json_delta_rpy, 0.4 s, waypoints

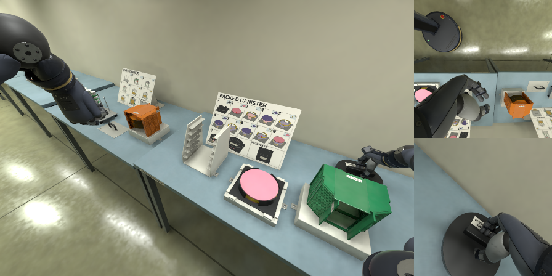R 383 -840 42, 0 1 -100, 75 -66 0, 38, tips 15 20 125, 21 73 125, 4 73 125, -12 74 122, -28 77 109. L 624 163 397, 89 -16 -42, 41 -7 91, 11, tips 14 -34 124, 23 -60 126, 6 -60 125, -10 -41 66, -22 -40 59. Base. Head -17 38. Camera 133 -26 609, 75 -23 -62, -29 -96 0

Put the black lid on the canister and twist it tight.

{"right": {"position": {"x": 0.0, "y": -0.1, "z": 0.2}, "grip": 0.25, "thumb": {"thumb_x": 0.1, "thumb_y": 7.7, "thumb_z": 0.0}, "index": {"index_x": 0.0, "index_y": -6.6, "index_z": 0.0}, "middle": {"middle_x": 0.0, "middle_y": -8.3, "middle_z": 0.0}, "ring": {"ring_x": -0.8, "ring_y": -8.3, "ring_z": 0.0}, "little": {"little_x": -0.1, "little_y": -7.2, "little_z": 0.0}}, "left": {"position": {"x": 0.0, "y": 0.3, "z": 0.0}, "grip": 0.12, "thumb": {"thumb_x": 0.0, "thumb_y": -0.6, "thumb_z": 0.0}, "index": {"index_x": 0.0, "index_y": 0.6, "index_z": 0.0}, "middle": {"middle_x": 0.0, "middle_y": -0.1, "middle_z": 0.0}, "ring": {"ring_x": 0.0, "ring_y": 0.0, "ring_z": -0.3}, "little": {"little_x": 0.1, "little_y": -0.1, "little_z": -0.2}}, "base": {"forward": -0.1, "left": 0.0, "turn_left": 0.0}}
